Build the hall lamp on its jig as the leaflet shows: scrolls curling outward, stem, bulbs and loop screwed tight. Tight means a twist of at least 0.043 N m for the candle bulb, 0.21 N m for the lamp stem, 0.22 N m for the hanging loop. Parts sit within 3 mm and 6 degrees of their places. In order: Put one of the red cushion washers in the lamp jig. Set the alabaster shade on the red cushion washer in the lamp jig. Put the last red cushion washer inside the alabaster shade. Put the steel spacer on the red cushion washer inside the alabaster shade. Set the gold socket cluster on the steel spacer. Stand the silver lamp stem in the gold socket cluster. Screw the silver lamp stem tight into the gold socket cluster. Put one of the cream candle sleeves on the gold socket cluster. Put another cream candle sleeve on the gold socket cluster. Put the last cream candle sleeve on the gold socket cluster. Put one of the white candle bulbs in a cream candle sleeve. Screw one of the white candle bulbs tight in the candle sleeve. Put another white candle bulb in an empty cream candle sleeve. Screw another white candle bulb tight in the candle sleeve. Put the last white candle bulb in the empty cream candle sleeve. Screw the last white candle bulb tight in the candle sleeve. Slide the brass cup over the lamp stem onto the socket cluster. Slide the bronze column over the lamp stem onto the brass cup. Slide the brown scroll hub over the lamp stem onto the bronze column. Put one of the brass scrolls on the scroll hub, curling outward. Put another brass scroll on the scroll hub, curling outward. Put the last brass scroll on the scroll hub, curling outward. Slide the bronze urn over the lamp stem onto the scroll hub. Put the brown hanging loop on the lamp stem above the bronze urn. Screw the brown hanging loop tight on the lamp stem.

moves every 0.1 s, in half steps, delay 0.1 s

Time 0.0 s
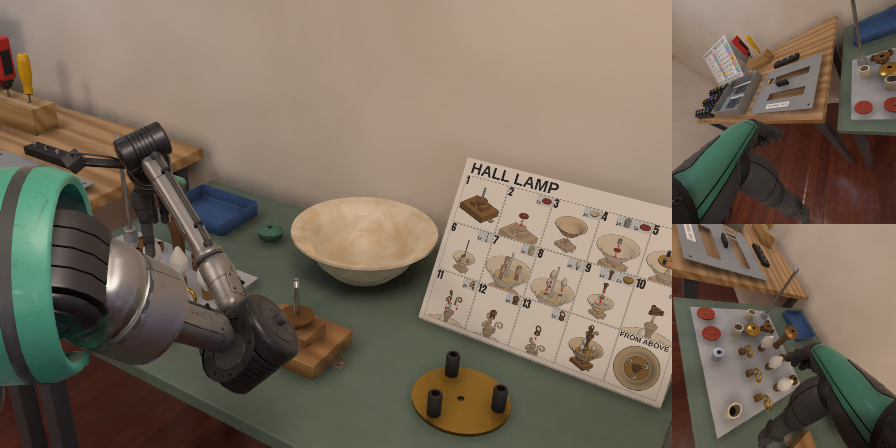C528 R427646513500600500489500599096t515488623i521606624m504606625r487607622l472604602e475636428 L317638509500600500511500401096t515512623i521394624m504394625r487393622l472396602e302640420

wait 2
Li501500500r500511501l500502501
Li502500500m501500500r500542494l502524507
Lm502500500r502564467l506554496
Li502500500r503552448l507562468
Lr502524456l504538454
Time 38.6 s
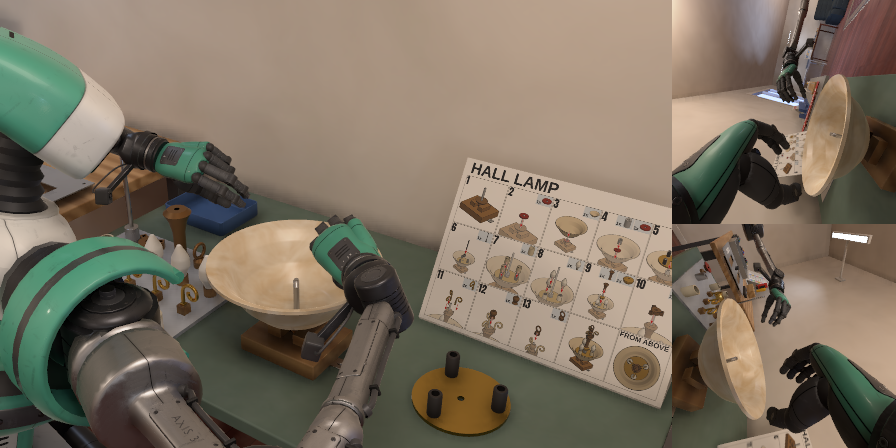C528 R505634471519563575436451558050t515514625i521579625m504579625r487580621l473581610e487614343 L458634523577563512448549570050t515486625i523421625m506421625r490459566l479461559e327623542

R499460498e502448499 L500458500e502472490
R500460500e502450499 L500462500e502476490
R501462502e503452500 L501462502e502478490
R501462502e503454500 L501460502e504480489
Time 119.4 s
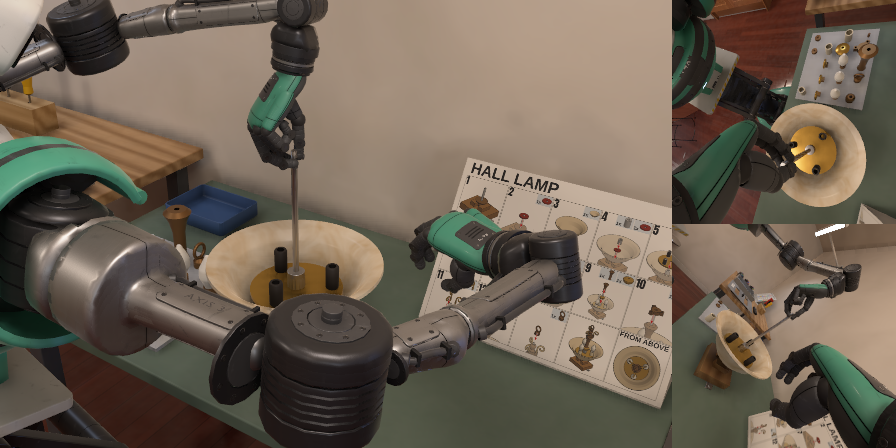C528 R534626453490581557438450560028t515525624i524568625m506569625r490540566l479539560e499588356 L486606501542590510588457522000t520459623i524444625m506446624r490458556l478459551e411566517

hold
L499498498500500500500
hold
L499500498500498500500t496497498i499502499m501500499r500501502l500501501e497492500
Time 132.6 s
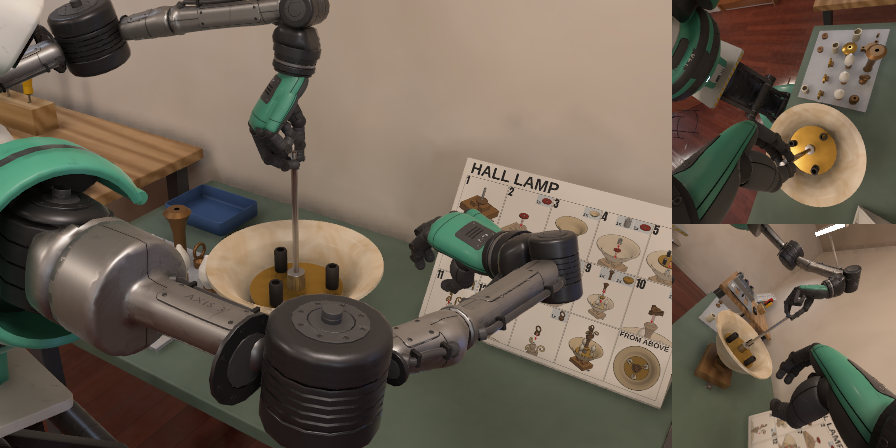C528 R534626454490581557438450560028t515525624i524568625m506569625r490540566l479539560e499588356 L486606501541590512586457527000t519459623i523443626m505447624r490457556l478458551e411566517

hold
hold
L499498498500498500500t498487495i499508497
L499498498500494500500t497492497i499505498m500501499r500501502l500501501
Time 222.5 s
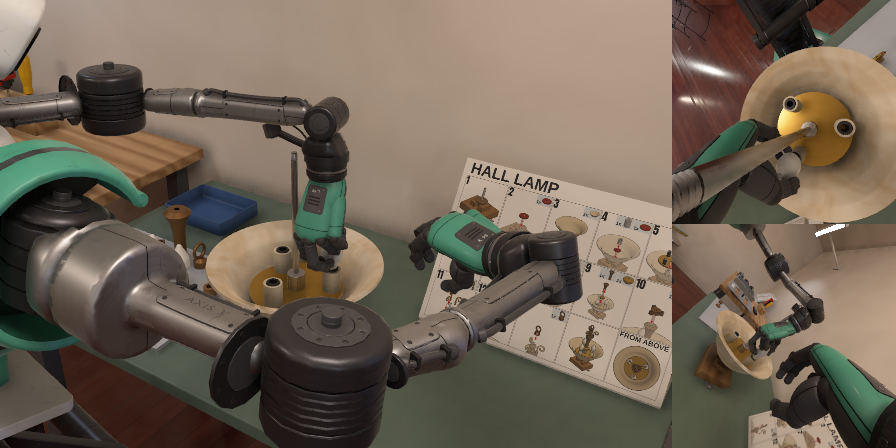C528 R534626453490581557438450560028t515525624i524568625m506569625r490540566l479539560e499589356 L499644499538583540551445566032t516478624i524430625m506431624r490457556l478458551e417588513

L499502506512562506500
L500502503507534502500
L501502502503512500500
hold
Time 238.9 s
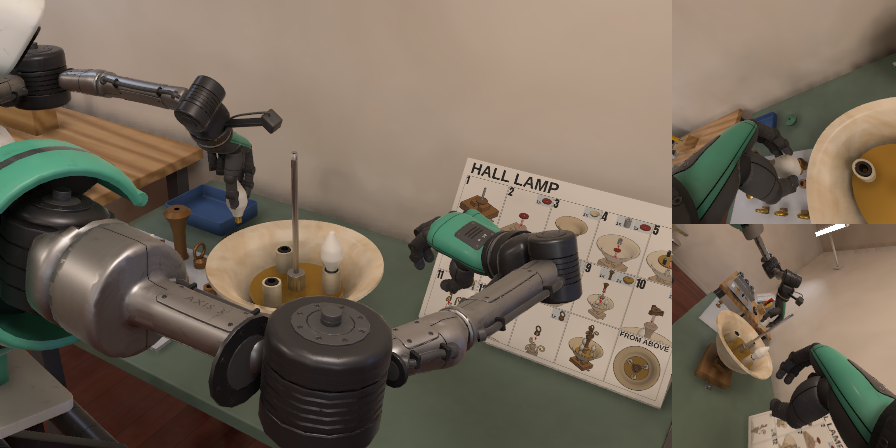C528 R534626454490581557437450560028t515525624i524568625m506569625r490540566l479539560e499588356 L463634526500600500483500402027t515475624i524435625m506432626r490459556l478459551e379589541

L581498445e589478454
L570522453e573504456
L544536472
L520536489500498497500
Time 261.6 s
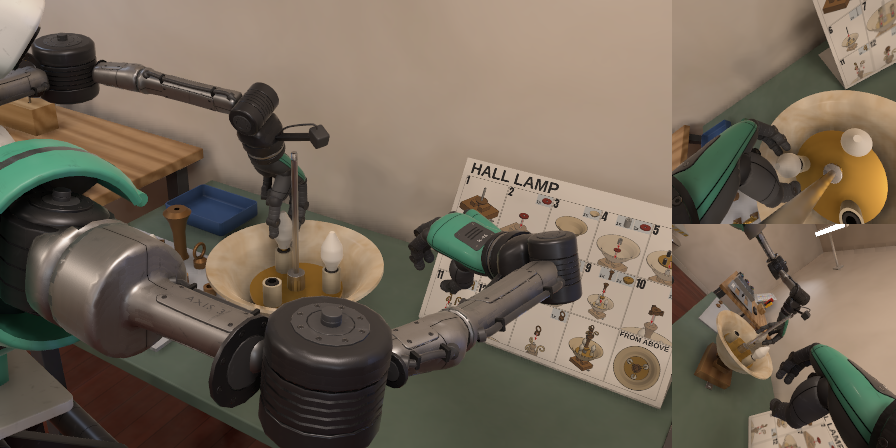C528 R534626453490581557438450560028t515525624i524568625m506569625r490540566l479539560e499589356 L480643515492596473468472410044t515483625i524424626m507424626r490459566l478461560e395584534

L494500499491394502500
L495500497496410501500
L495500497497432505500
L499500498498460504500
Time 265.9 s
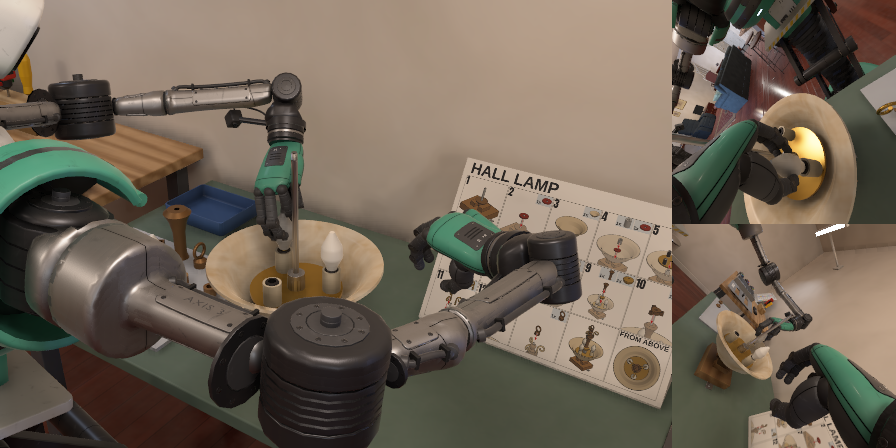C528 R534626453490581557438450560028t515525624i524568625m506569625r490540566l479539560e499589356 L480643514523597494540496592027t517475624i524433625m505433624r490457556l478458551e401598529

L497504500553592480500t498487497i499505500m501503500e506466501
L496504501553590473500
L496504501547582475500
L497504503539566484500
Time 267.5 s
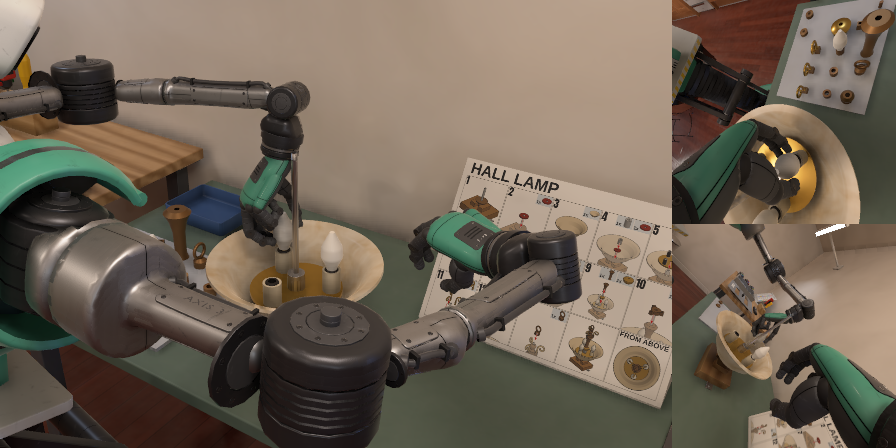C528 R534626453490581557438450560028t515525624i524568625m506569625r490540566l479539560e499588356 L479644515537592510583462542037t515480625i524428626m507427626r490457556l478458551e403591528

L502500506447402517500i500496499m500496499r500502506l501502505e482532509
L499502508451400516500t500500499m500499500r500501504l501501503
L498500507452402521500l500499504
L499502506456402525500i500501500r500500502l500501504
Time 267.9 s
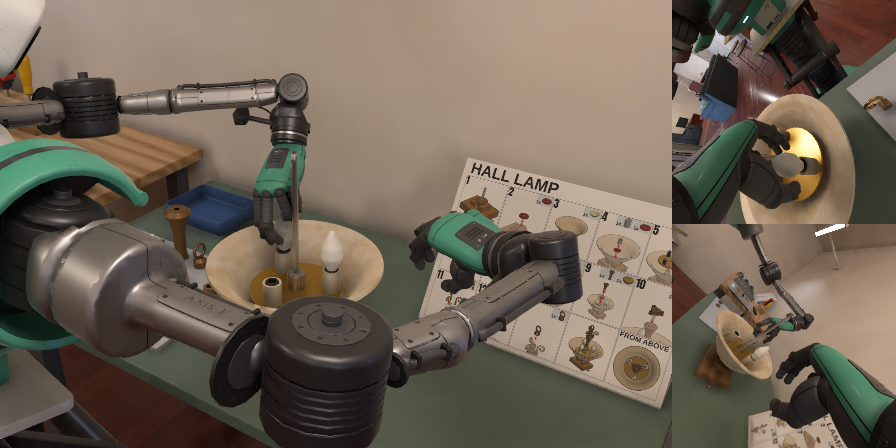C528 R534626454490581557438450560028t515525624i524568625m506569625r490540566l479539560e499588356 L480644515520598493533500594046t515484624i524423625m507423625r490459561l479460555e401598529

L503500503471400528500l500501504e425528538
L502500499491400530500r500500502
L499498493513402528500r500500502
L500496490527408527500
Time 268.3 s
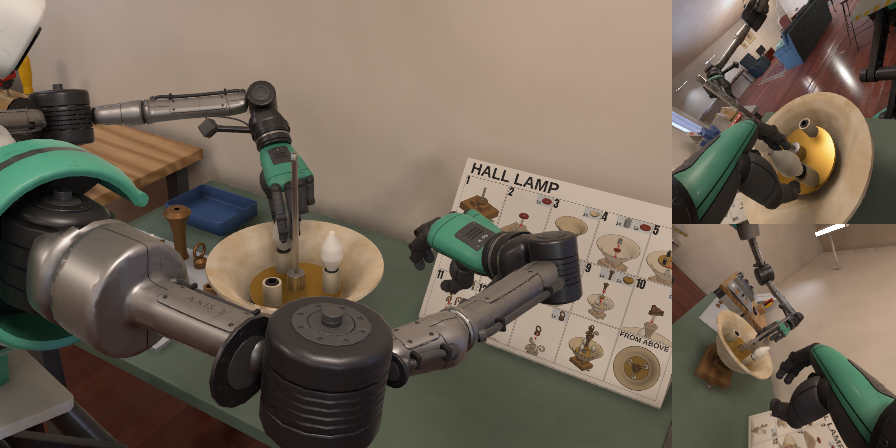C528 R534626454490581557438450560028t515525624i524568625m506569625r490540566l479539560e499589356 L480644515509598484459519589044t515483624i524424625m507423625r490459563l478461559e387605536

L504496489531410532500r500500502e484438518
L508498491527410537500e518430503
L509498498521404535500
L507500502511396527500
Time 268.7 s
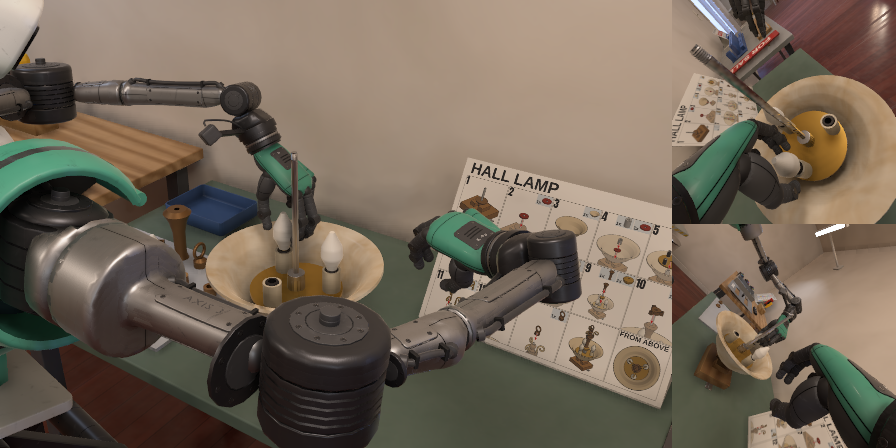C528 R534626453490581557438450560028t515525624i524568625m506569625r490540566l479539560e499588356 L480644514488599503411488544044t515483624i524424625m507423625r490459565l478461559e383594539

L501500504503390516500
L497500505501386507500e519476492
L497500503501386502500
L497498503503386500500
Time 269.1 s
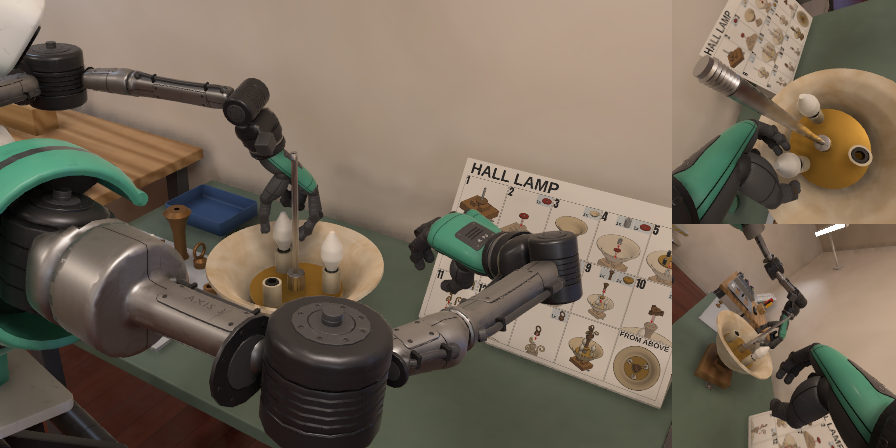C528 R534626454490581557438450560028t515525624i524568625m506569625r490540566l479539560e499588356 L480644515476596490409474467044t515483624i524424625m507423625r490459565l478461559e388587538

L496500501501386502500e536492481
L494500502501384502500
L494500502495386504500
L494500502487388503500e534512478
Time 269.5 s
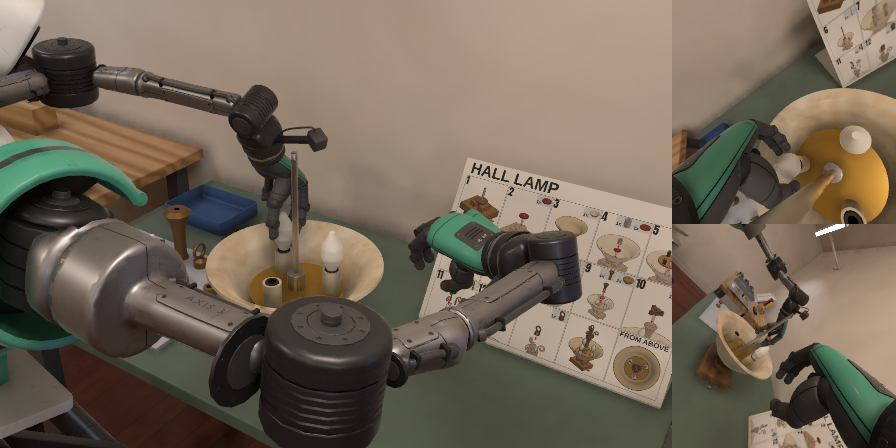C528 R534626453490581557438450560028t515525624i524568625m506569625r490540566l479539560e499588356 L480644515491596475465474410044t515483624i524424625m507423625r490459565l478461559e395585534

L494502502484388505500
L496500501488388510500e539510471
L496500498492402512500e539494471
L496498498495424509500
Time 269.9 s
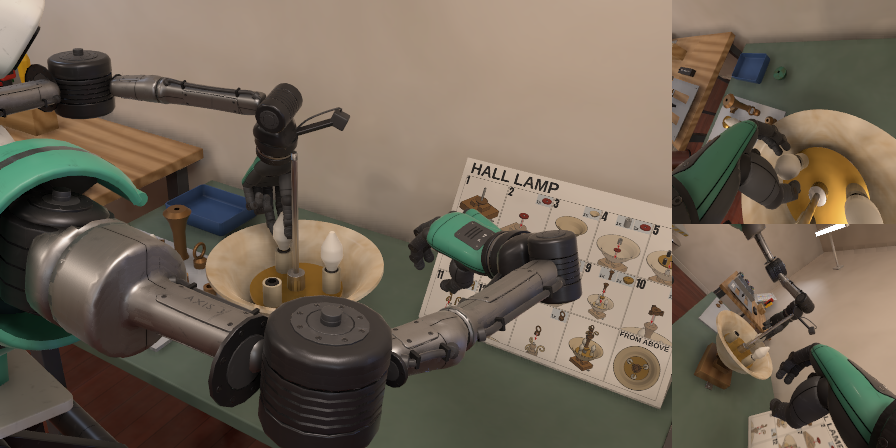C528 R534626454490581557438450560028t515525624i524568625m506569625r490540566l479539560e499588356 L480644515513594467543465417044t515483624i524424625m507423625r490459565l478461559e402588529

L497498500497452505500
L497500500498480501500
L498500501500496500500
L500500500
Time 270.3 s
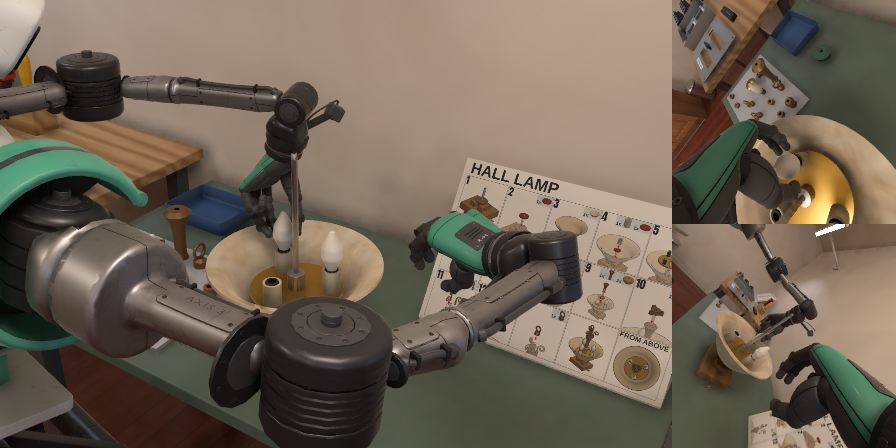C528 R534626453490581557438450560028t515525624i524568625m506569625r490540566l479539560e499588356 L480644515521594472573466441044t515483624i524424625m507423625r490459565l478461559e405588526

hold
L500500500500502500500t500496500i500505500m500505500
L500500500500506500500
L500500500500510500500t500496500m500505500
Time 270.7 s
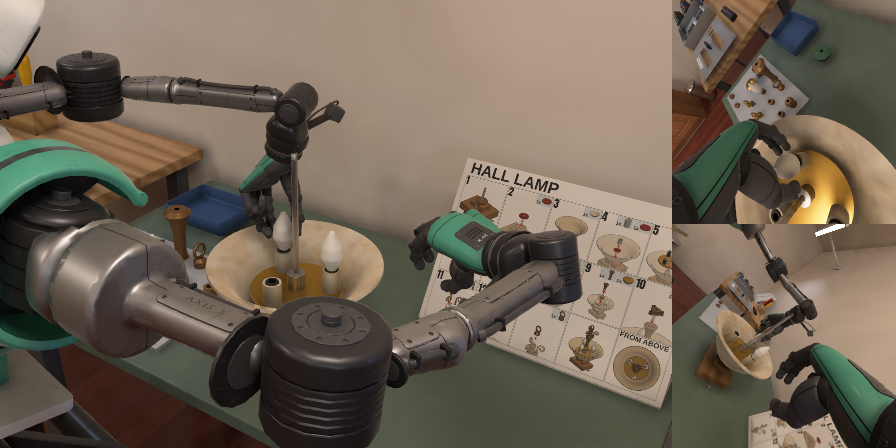C528 R534626453490581557438450560028t515525624i524568625m506569625r490540566l479539560e499588356 L480644515521594472573466440043t515482624i524425625m507424625r490459565l478461559e405588526

L499498498500516500500t500497500i500504500m500505500
L502498499503536495500t500497500i500504500m500505500e488486510
L502498499508566488500t500497500i500504500m500505500
L503498500508588488500t500500501i500499500m500500499
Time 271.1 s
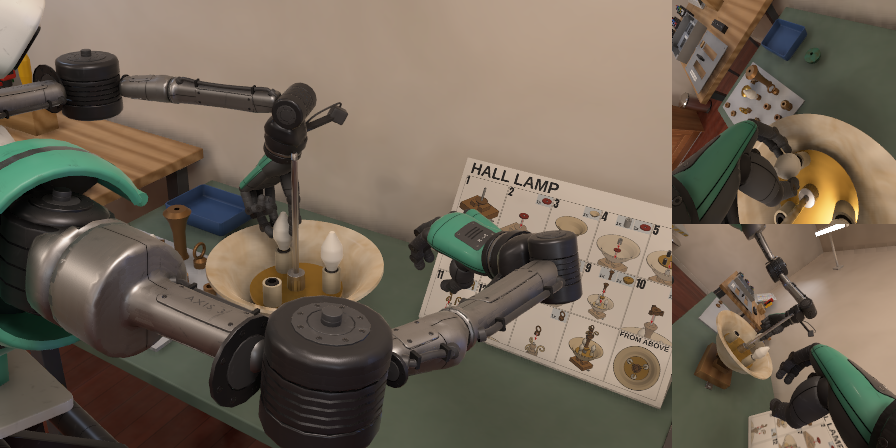C528 R534626454490581557438450560028t515525624i524568625m506569625r490540566l479539560e499588356 L480644515518594469562465430033t515478624i524430625m507430626r490459565l478461559e404587527

L504498499505596493500t500497500i499502500m500503499
L504498499506596498500t500491498i499504499m500505498r500500498l501499498e475486517
L506498498514596499500t501488497i499507498m499507498r500500497
L505498496515596496500l501499497
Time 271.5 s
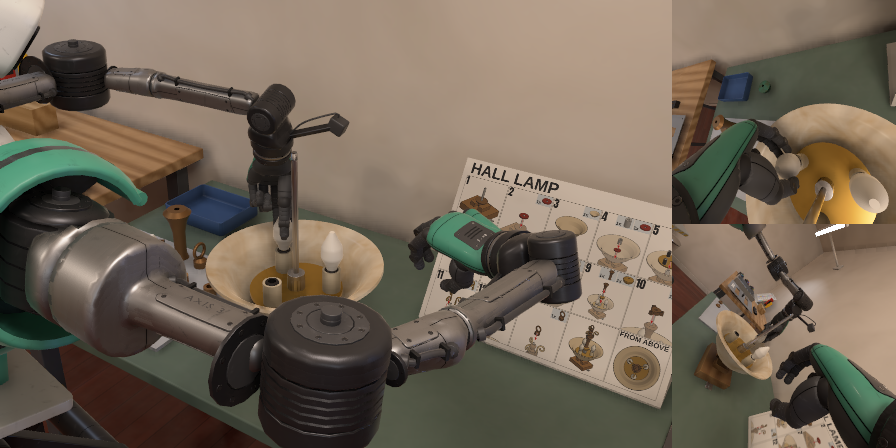C528 R534626454490581557438450560028t515525624i524568625m506569625r490540566l479539560e499588356 L480644515501594467502467406032t515477624i524430626m507430625r490459565l478461559e398585532

L503498495507598497500t501488498i499507499m500508498r500500497e468492521
L503498495502600499500i499507499r500500497l500500498
L502500496500600500500l500500498
L502500496500598500500r500500497l500500498e474508513
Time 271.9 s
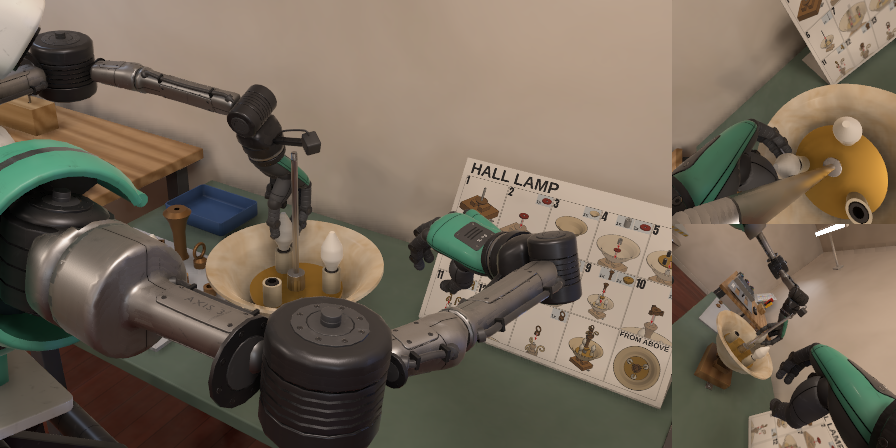C528 R534626454490581557438450560028t515525624i524568625m506569625r490540566l479539560e499589356 L481644515483596480437474427030t515476624i524431625m506431626r490459561l479460556e392583535

L499500496500598500500
L499500496500598497500r499499497l500499498
L497500497498598494500
L495498497495596484500e475526510
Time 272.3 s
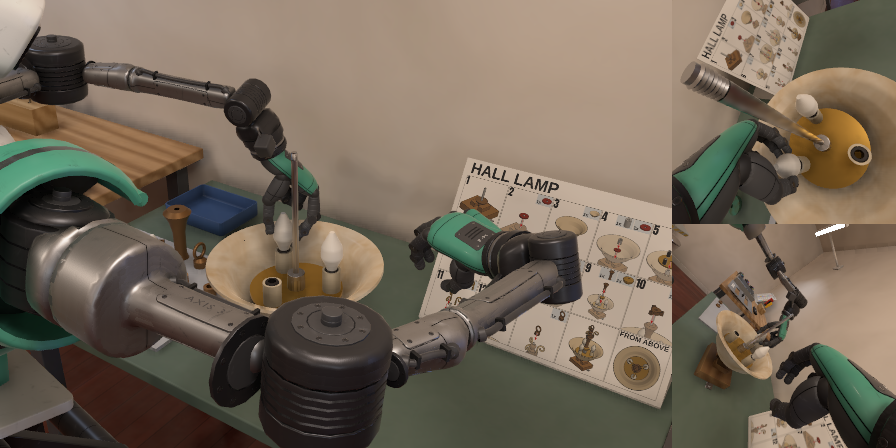C528 R534626453490581557438450560028t515525624i524568625m506569625r490540566l479539560e499588356 L481644514474597497404474487030t515476624i524431625m506431626r490459558l479460553e388586538

L492498499490592469500r500499498l500499498
L491500502483590463500
L491502505475588463500
L493504508469588468500
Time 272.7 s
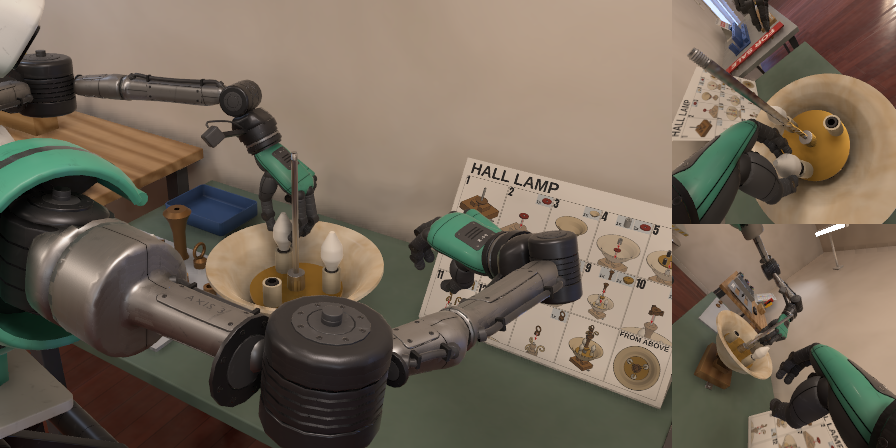C528 R534626453490581557438450560028t515525624i524568625m506569625r490540566l479539560e499588356 L480643514494600503416493553028t515475624i524432625m507432626r490458556l478458551e381594540

L498506510465590472500
L498506507477590475500
L497504500503588469500e567500469
L496504495523588468500t499492498i499508498m499508497r500499500
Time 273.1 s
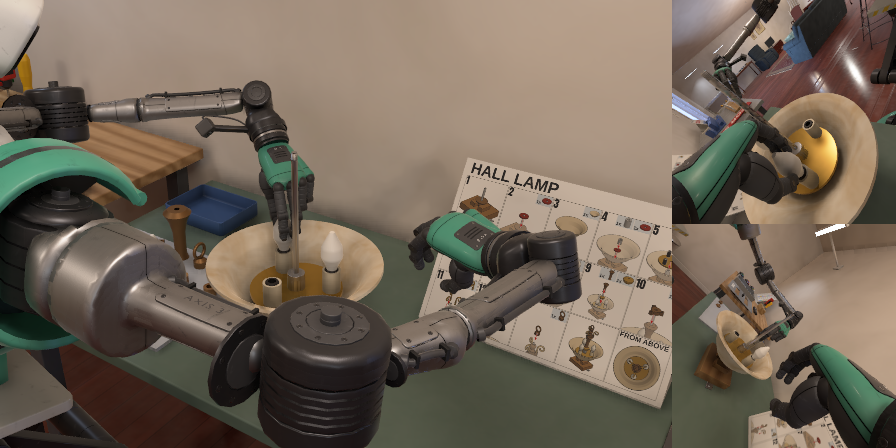C528 R534626453490581557438450560028t515525624i524568625m506569625r490540566l479539560e499588356 L480644515511598481467522592028t516474624i524431626m507431626r490458556l478458551e389604535

L496504495536586471500
L498502494541586477500e548462477
L499502496544588488500
L497502497546586491500t499489498i499505499m500505498
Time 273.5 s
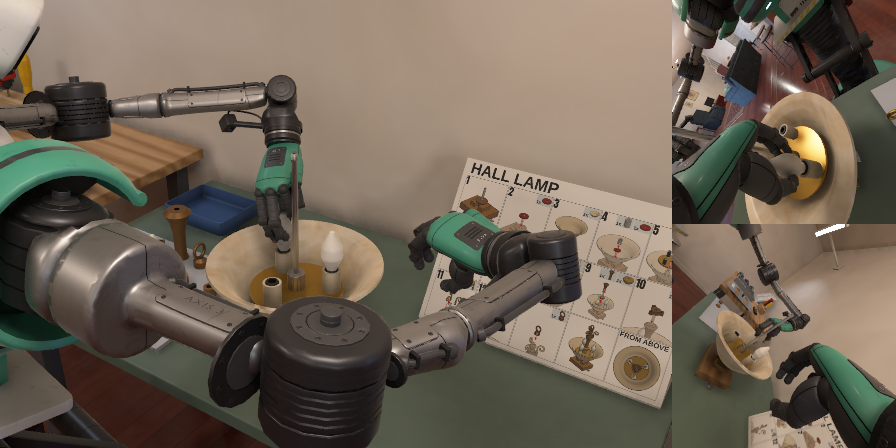C528 R534626453490581557437450560028t515525624i524568625m506569625r490540566l479539560e499588356 L480644514523597492532500595027t516475624i524432625m506433625r490457556l478458551e399599530

L496504498550584488500
L494504499549584481500t496488497m501503499e499470506
L494502499545584473500
L494504502541578474500
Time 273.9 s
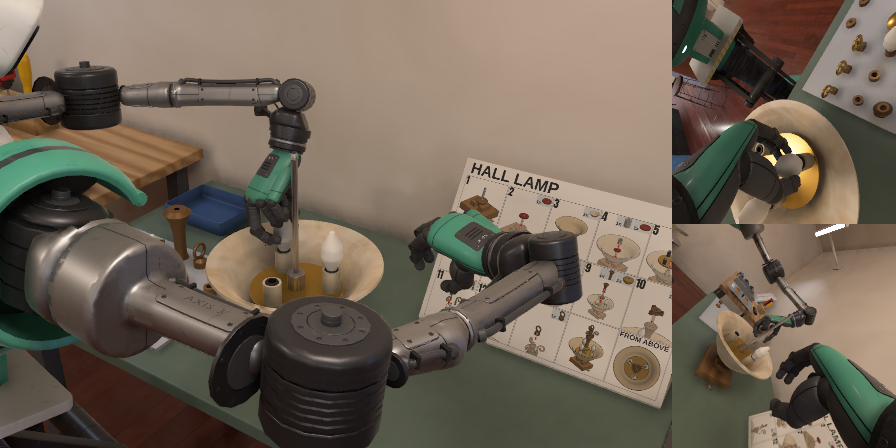C528 R534626453490581557438450560028t515525624i524568625m506569625r490540566l479539560e499588356 L479644514534594507578468553029t518477625i523431625m505434624r490457556l478458551e403592527

L497502503534564485500
L502498499489478506500t491487497
hold
Lt493488497i500506499m500508498
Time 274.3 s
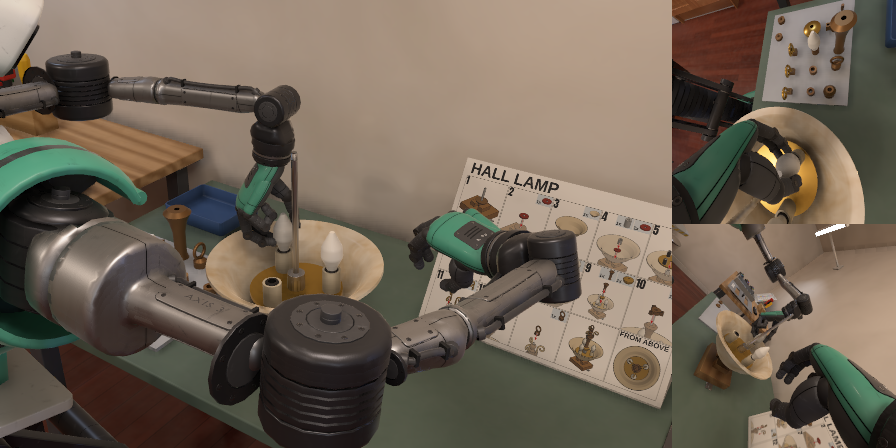C528 R534626454490581557437450560028t515525624i524568625m506569625r490540566l479539560e499588356 L479645515545589509586454524031t518477625i524431625m506431625r490457556l478458551e400591530

L501496494500502500500t498488497m499509497
hold
L500498497500500500500
hold
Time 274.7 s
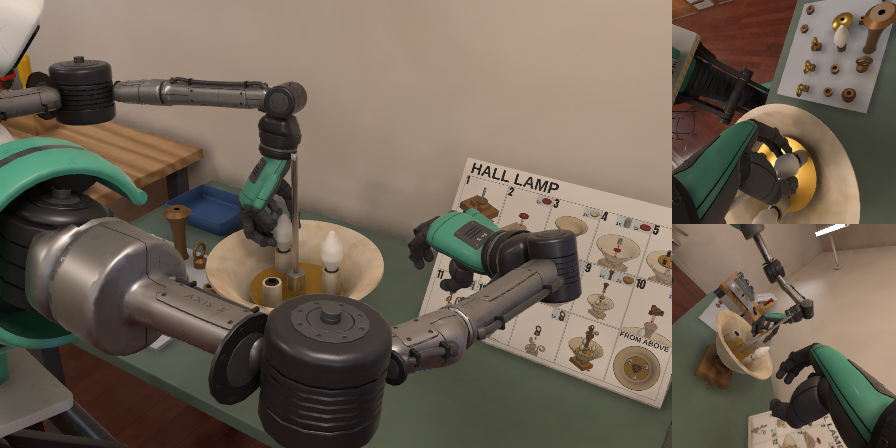C528 R534626454490581557438450560028t515525624i524568625m506569625r490540566l479539560e499588356 L479645515542590508584458534031t514476624i525431626m506430626r490457556l478458551e401591529

L499498496
hold
Lt499492498i499504499m500507498
L502498493501498502500t500497500i500501500m500502500
L504496492500494503500t500501500i500499500m500499500
L504496492497490505500i500498500m500498500
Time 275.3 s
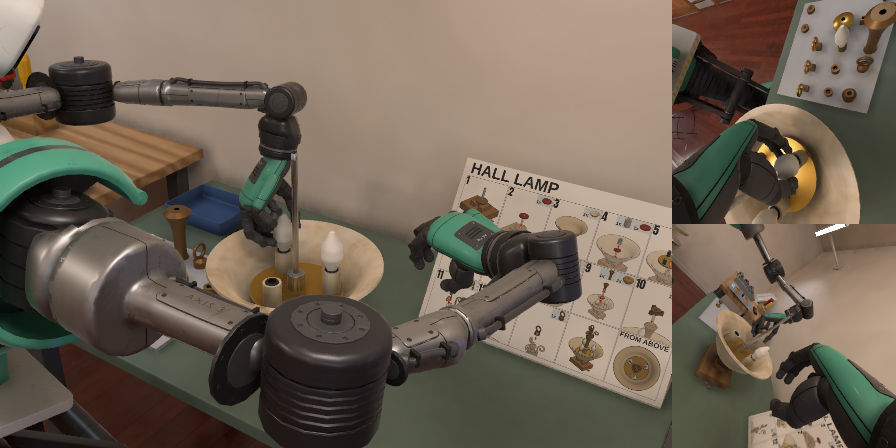C528 R534626454490581557438450560028t515525624i524568625m506569625r490540566l479539560e499588356 L479645515542590508584458535032t514477624i524432626m507430626r490457556l478458551e401592529

L503498495492478509500t499502500i500498500m500498500
L504498499475448517500t499502500i500498500m500497500
L506498501459422523500t500505500i499494500m500495500r500501502l500501501
L503500503450410518500r500502504l500502504
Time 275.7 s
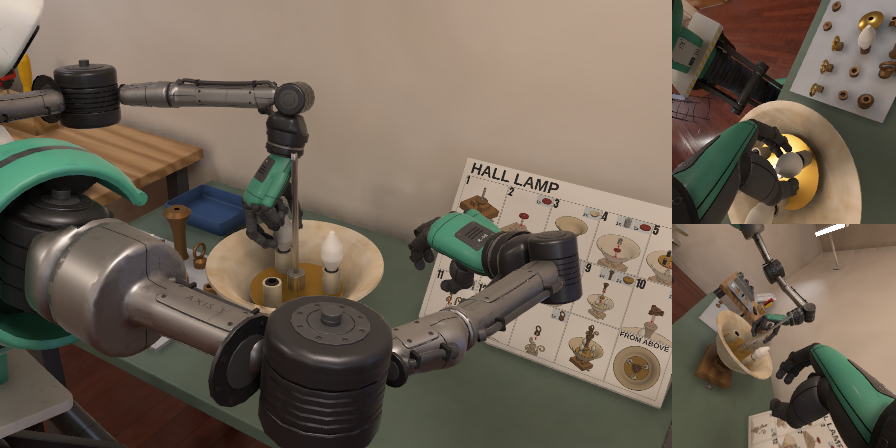C528 R534626453490581557438450560028t515525624i524568625m506569625r490540566l479539560e499588356 L480644514533594508578468555036t514479625i525428626m507427626r490457556l478458551e404593527

L499500506448406512500t501503500i499497500l501503504e460536524
L498500507453404518500r500501506l501501505
L499498506457404527500t501500500r500501505
L501500504464404532500l500500503
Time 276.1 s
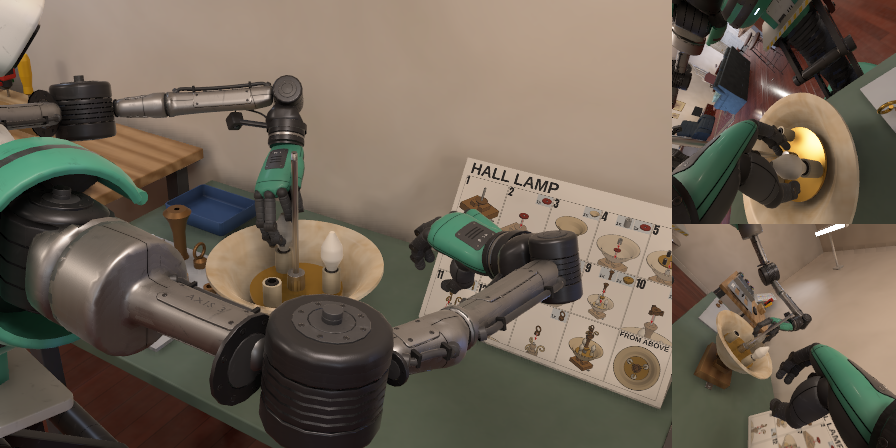C528 R534626454490581557438450560028t515525624i524568625m506569625r490540566l479539560e499588356 L480644514520597490524505597045t515483624i524423626m507423626r490459560l478461555e399600529

L501500504475404533500m500501500r500500502e432520534
L502500499503404529500r500500502l500500502
L501498492525408524500
L501496489528424519500
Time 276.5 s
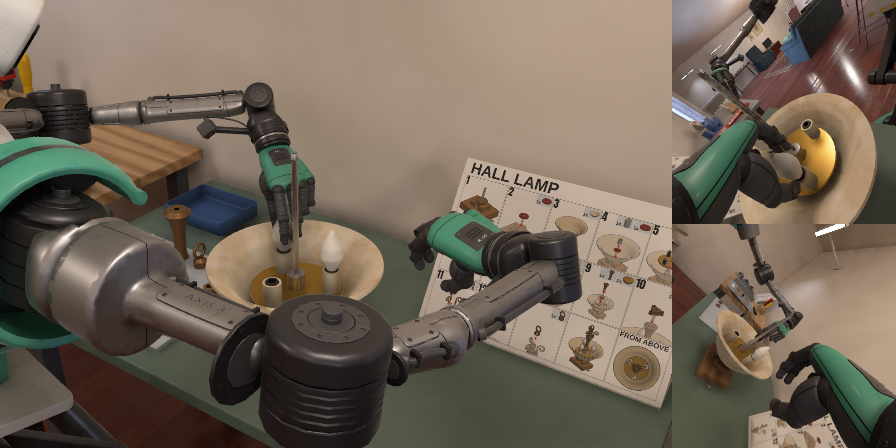C528 R534626454490581557438450560028t515525624i524568625m506569625r490540566l479539560e499588356 L480644514507599485452516586044t515483624i524424626m507424626r490460565l478461558e386604536

L501498492521444516500e484460515
L502500496510468510500
hold
hold
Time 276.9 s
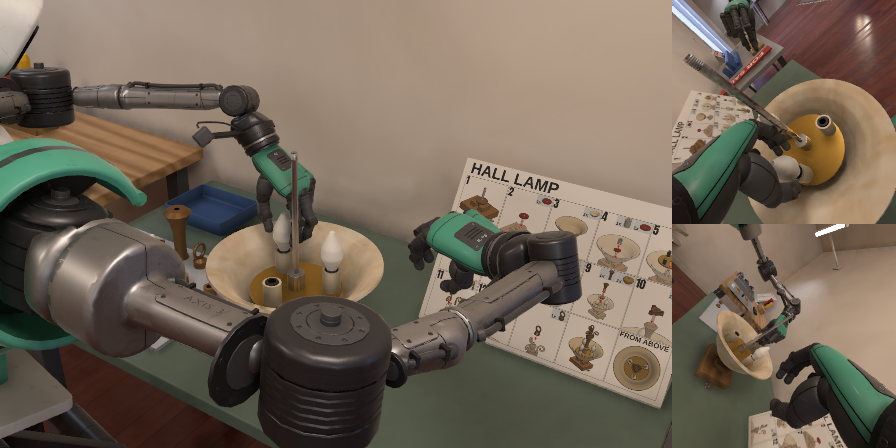C528 R534626453490581557438450560028t515525624i524568625m506569625r490540566l479539560e499588356 L480644513498600501420497559044t515483624i524424626m507424626r490460566l478460559e381597540

hold
hold
hold
L500498500500504500500t500495500i500506500m500506500
